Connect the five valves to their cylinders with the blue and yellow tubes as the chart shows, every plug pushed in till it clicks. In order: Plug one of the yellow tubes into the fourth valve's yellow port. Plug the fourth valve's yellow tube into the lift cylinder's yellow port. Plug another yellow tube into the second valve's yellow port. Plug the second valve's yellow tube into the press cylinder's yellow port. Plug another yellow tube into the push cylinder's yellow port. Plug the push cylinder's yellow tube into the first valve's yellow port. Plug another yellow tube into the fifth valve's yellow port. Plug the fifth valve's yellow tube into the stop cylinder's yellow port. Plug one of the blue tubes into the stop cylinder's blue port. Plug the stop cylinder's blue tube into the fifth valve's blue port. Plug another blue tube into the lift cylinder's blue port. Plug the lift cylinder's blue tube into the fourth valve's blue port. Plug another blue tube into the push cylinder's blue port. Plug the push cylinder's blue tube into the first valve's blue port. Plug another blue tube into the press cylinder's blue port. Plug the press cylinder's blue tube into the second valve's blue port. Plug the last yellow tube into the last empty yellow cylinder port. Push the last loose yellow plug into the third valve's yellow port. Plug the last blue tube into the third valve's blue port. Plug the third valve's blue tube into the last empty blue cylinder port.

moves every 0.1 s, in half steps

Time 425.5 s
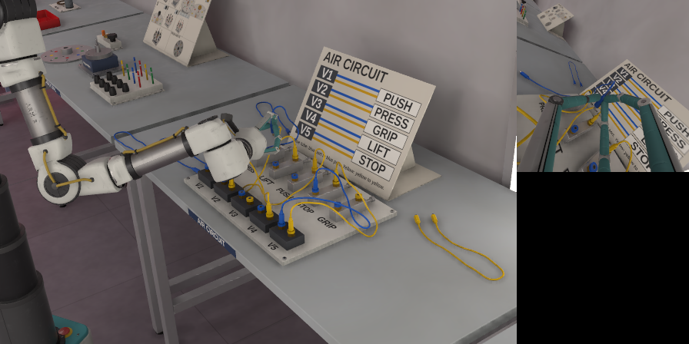C529 R496689655538514591592485464005t500488698i505505697m497506697e375683596

R498578500
R498566500
R498548500
R498532500
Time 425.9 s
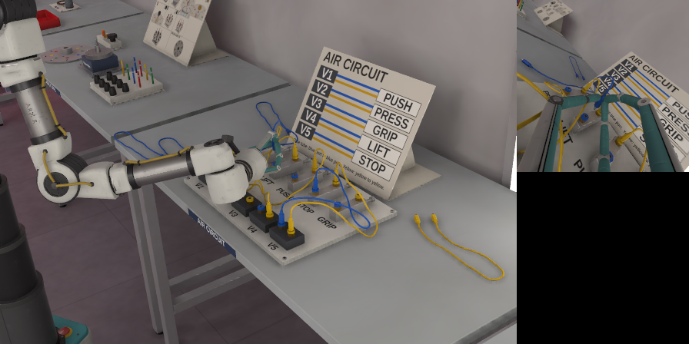C529 R496701655540513591591484462005t500488698i505505697m497506697e375684598

R498518502
hold
hold
hold
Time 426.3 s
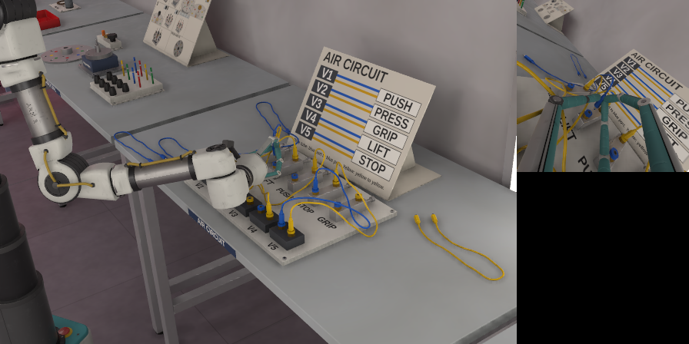C529 R496704655540513591591484462005t500488698i505505697m497506697e375684599

hold
hold
R498496500
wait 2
R498500500502500502500
R498502498503502506500
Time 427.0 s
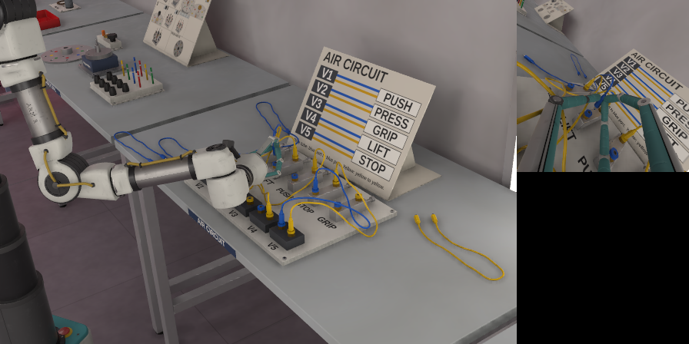C529 R496704655540513591591485462005t500488698i505505697m497506697e375684599

R498506498505502511500
R496508496504502515500e509500505
R496508496504502515500
R496508498505502513500
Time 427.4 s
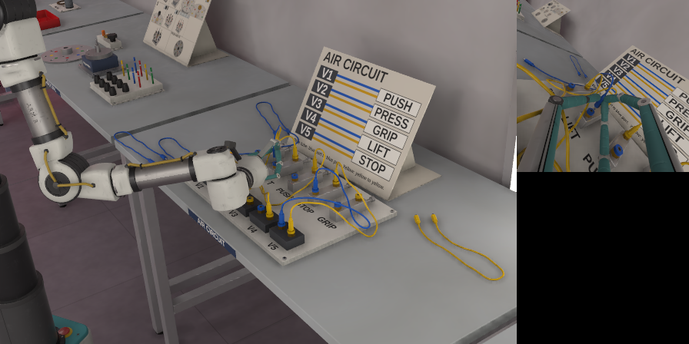C529 R496706654540514591592492461005t500488698i505505697m497506697e375684599

R498508502
R501506506502500504500
R503506508
R503504508
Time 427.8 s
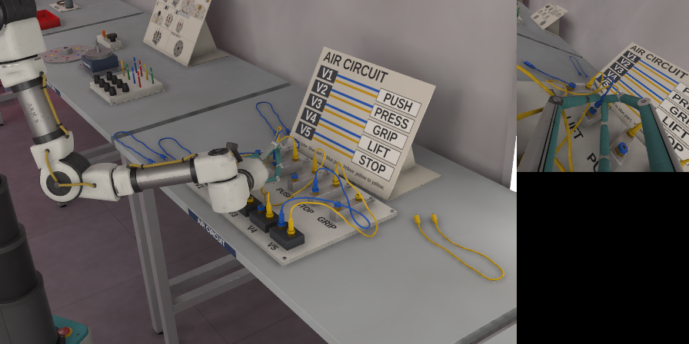C529 R497707655540514591592496461005t500488698i505505697m497506697e376684600

R502506504
R498504502
R496506498
R496508498
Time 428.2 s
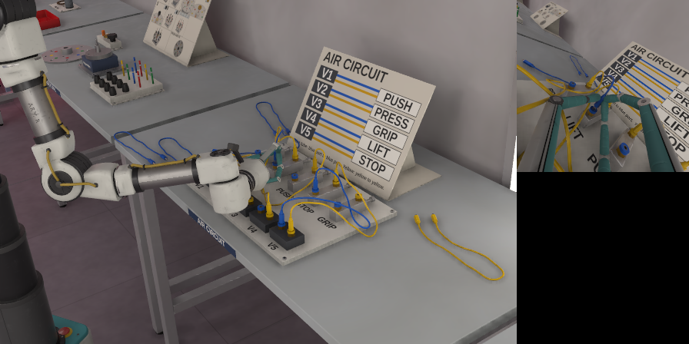C529 R497708655539514591592496461005t500488698i506505697m497506697e377684600

R496512498t500522492i477485488m520484489
R498514500t500524490i474483485m523482486
R498514500t500527489i471481483m526480484
R498516498
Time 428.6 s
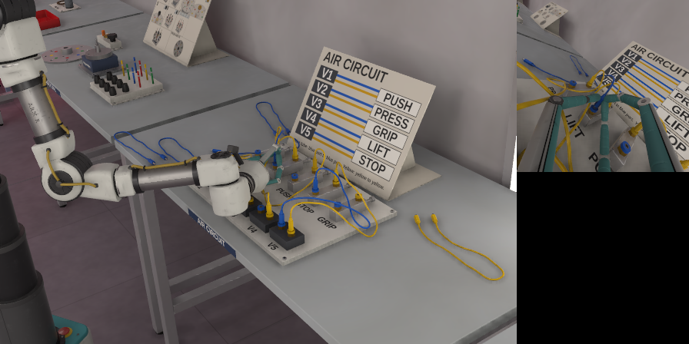C529 R497709655540513591592496461004t500488698i506505697m498506697e377684600

R496516496
R496518496
R498518498
R500518500
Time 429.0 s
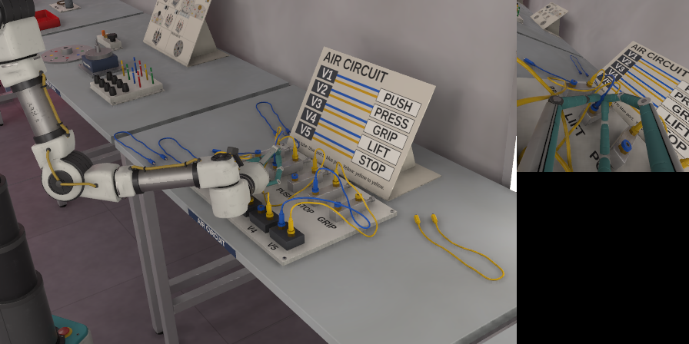C529 R497710655539513591592496461005t500488698i507505697m499506696e377684600

R502518502
R500518504
R498514502
hold
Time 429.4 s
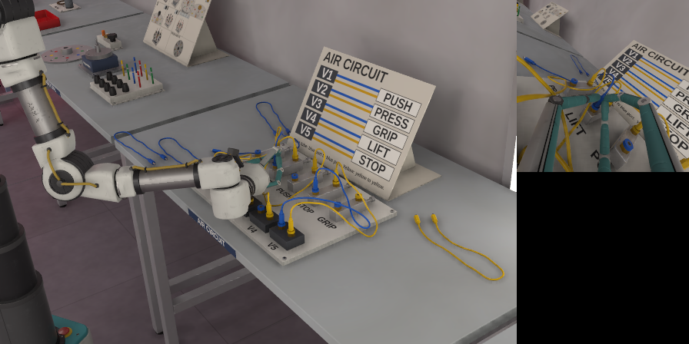C529 R497711655539513591592496461005t500488698i507504697m499506696e378684600

R498514500
R500514498
hold
R500512500
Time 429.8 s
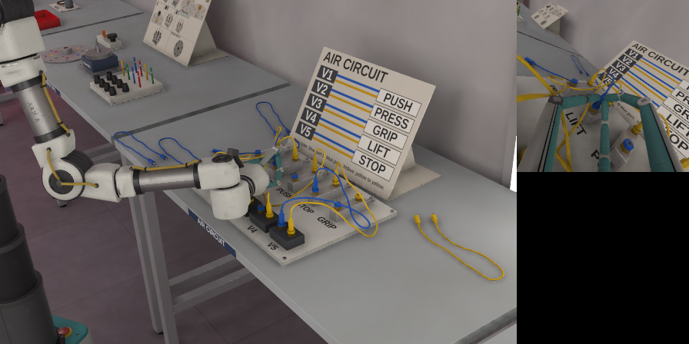C529 R497711655539513591592496461005t500488698i507504697m499506696e378684600

R500504500
R498496502
R498492502
R498488500
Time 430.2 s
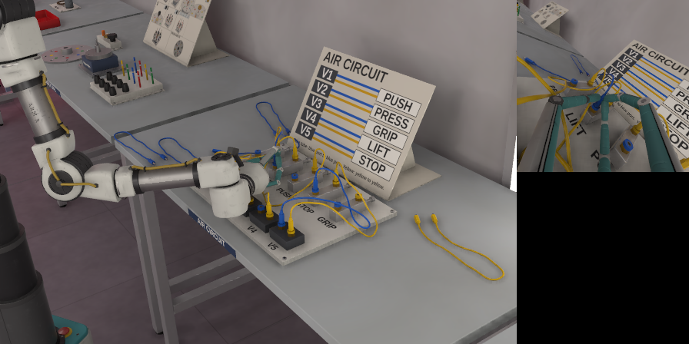C529 R497710655539514591592497461004t500488698i506504697m499506696e377684600

hold
hold
hold
Ri471482484
Rt500519492i480487489m517486490
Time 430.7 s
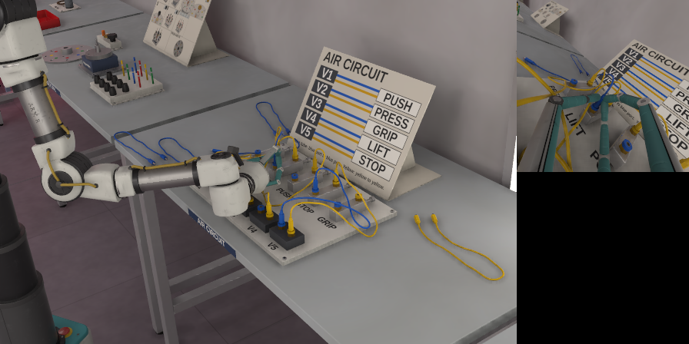C529 R497710655539514591592496461004t500488698i505504697m498506697e377684600

Rt500505498i497497498m500496498
Rt500495501i509504502m488503502
Rt500494502i511505503m487504503
Rt500494501i511505502m487504503
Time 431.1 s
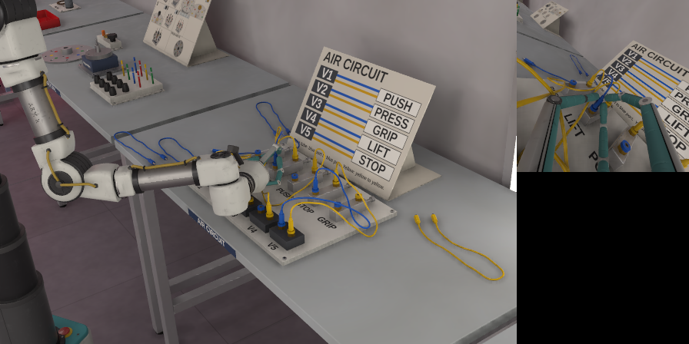C529 R497709655540514591592496461017t500484699i512507699m488508698e376684600

R496498500t500497501i505502501m495502502
R491496489i501500500m499500500
R485490474t500501500m502499500
R478470459
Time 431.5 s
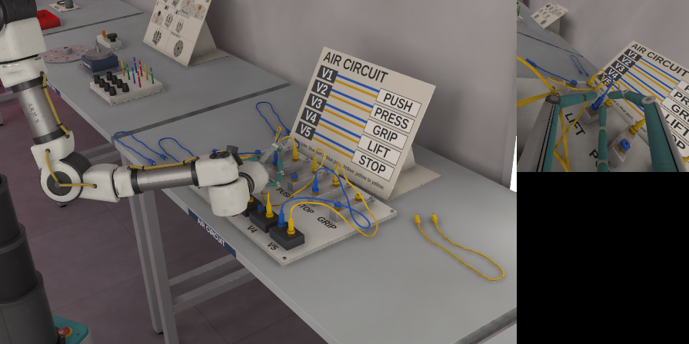C529 R496709653539514591592496461025t500481700i516509700m483509700e376684599

R477446451
R479412453
R480390464500500500500
R480390480496506504500
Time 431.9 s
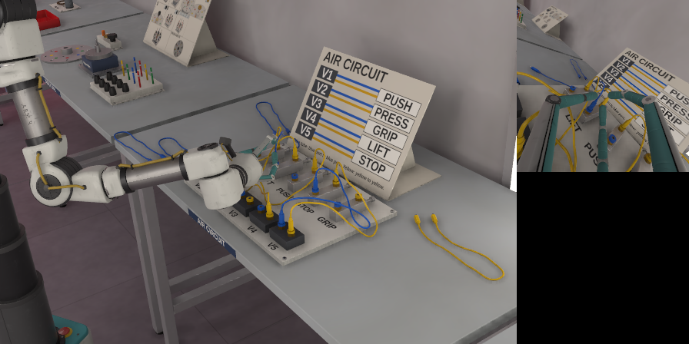C529 R493697646540514591592496460024t500482700i516509700m484509700e372683593

R476406497493512507500
R472436519486520515500e453508505
R468462537484528518500
R464478548479532522500
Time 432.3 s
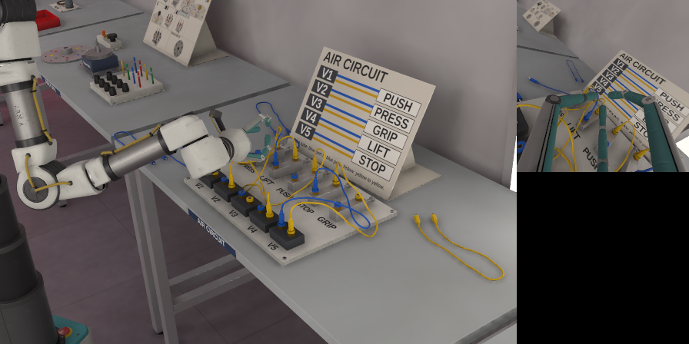C529 R490686647547524585588499452024t500482700i516509700m484509700e364684593

R464484554479536524500
R464486556479536524500
R464486556479536526500
R463486558481536526500e481514602
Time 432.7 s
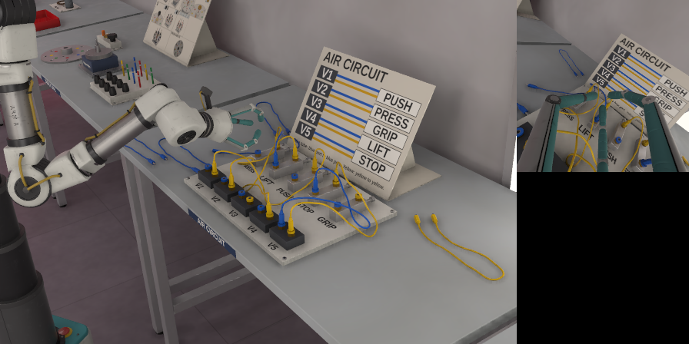C529 R485686655557540571577504436024t500482700i516509700m484509700e355687603

R463488560481536528500
R465488563481536528500
R465490563481536530500
R465490563483536530500
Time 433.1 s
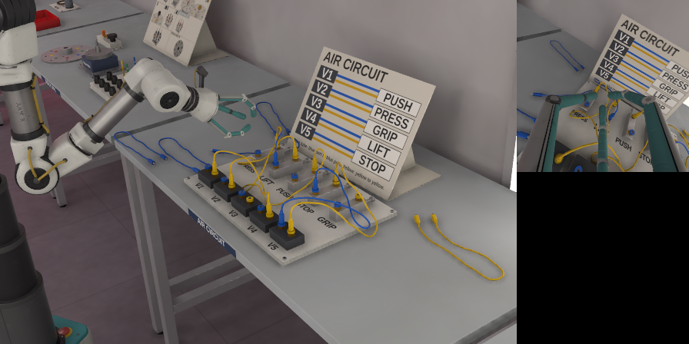C529 R479685664562557554561508421024t500482700i516509700m484509700e353688622

R463492562484536532500
R463492562484536532500
R463494562486534535500
R465496561486534535500
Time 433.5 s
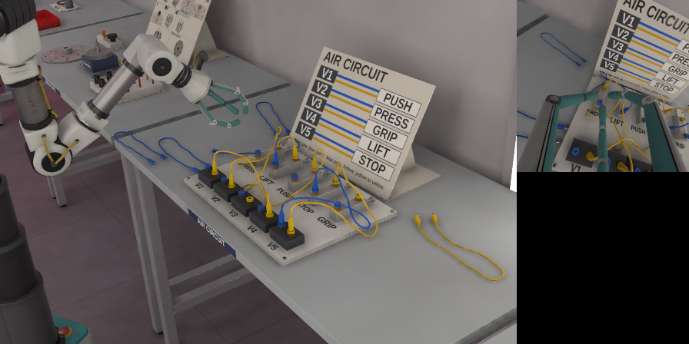C529 R473686673559572537543511410024t500482700i516509700m484509700e356686641

R465498561486534535500
R467500559488534535500
R467500559490534535500
R470502557490534535500
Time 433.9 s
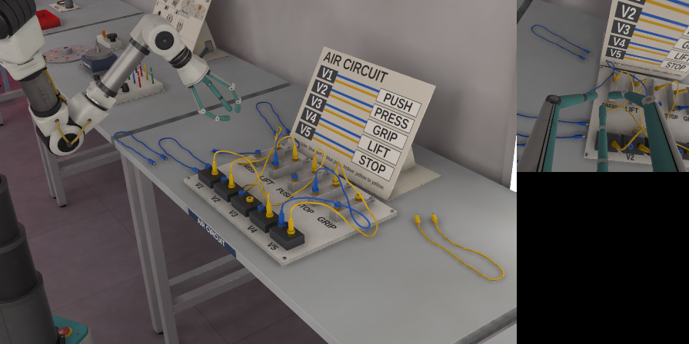C529 R468687682549584521523511403024t500482700i516509700m484509700e360680658

R470504555492534535500
R472508553492532535500e534456574
R474512549494532536500e537456566
R477516546496532538500
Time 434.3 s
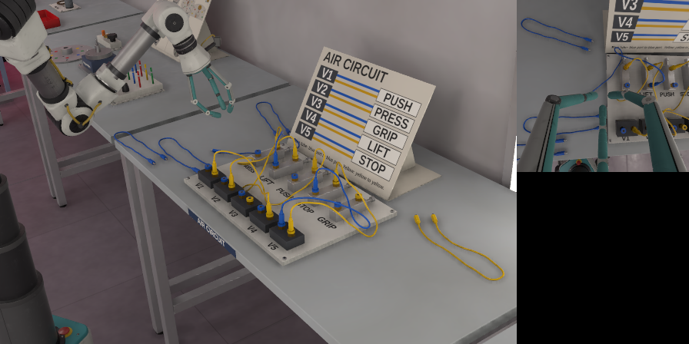C529 R463689690536593511504510401024t500482700i516509700m484509700e365673670

R479518542498532538500
R482520538498532538500
R482524534500532536500e527442565
R485526528500532534500e523438567
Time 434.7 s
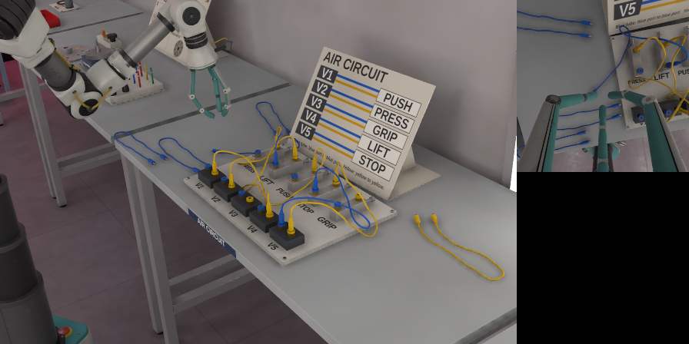C529 R459694697515599504482506402024t500482700i516509700m484509700e370666680

R487526527502530532500e521436565
R490526521501526530500e525444551
R492524517501524526500e528454537
R493522511502520522500e525464527
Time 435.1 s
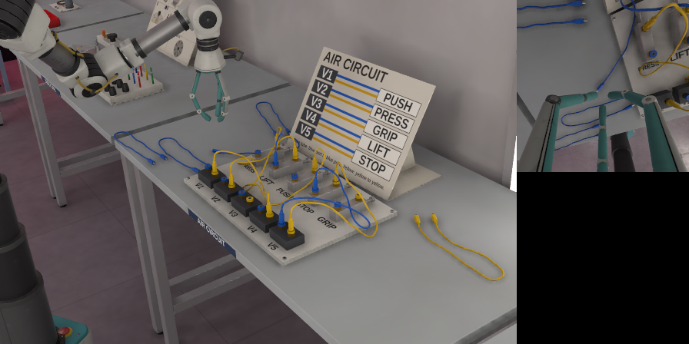C529 R456699701497600504466503406024t500482700i516509700m484509700e373656690

R495518506502516516500e524472519
R496512504503512512500
R498508502501508508500
R498504502501506506500
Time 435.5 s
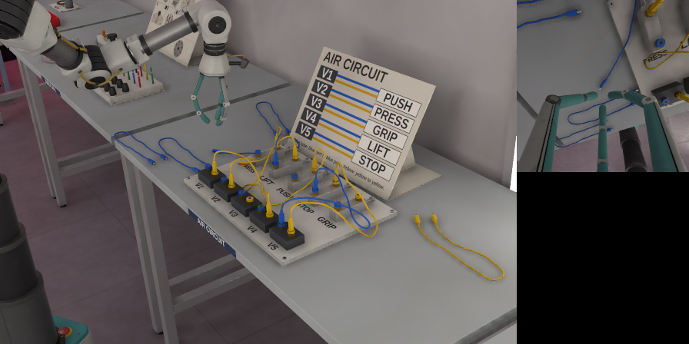C529 R455702702489599506458500409024t500482700i516509700m484509700e376652692

hold
hold
hold
R496510498t500503500i497499500m503499500
